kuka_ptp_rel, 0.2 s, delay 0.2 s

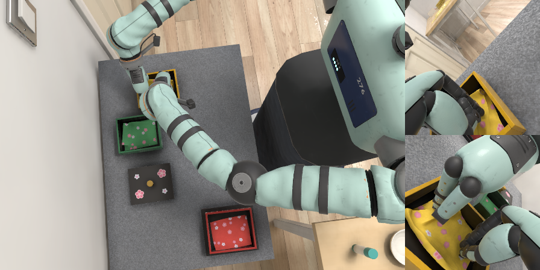R joints 50 42 -38 71 114 -83 -43, 546 -191 21, 0 0 -100, 7 100 0, 0, tips 12 34 105, 18 41 105, 3 42 105. L joints 80 3 -74 50 110 -56 -28, 482 -180 33, 0 0 -100, 7 100 0, 0, tips 18 -37 68, 15 -39 104, 5 -37 63. Torso joints 211. Base. Camera 440 169 918, -3 -21 -98, -97 23 -2

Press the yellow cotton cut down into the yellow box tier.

R: PTP_REL {A1 -0.06, A2 -0.11, A3 0.00, A4 -0.17, A5 -0.07, A6 0.08, A7 -0.17}
L: PTP_REL {A1 -0.36, A2 -0.37, A3 0.06, A4 -0.65, A5 -0.09, A6 0.15, A7 -0.59}
